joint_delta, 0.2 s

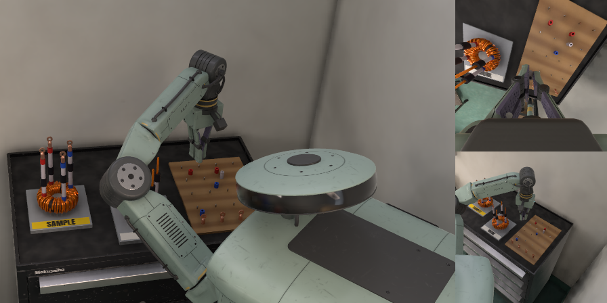R joints -10 121 69 88 -122 -109 -69, 566 -316 155, 1 -1 -100, -34 -94 0, 6. Torso joints 618. Base. Camera -288 1022 1244, 41 -72 -56, -83 -56 10

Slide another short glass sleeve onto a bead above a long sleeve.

R427504452509482461535494 T499 B500500500
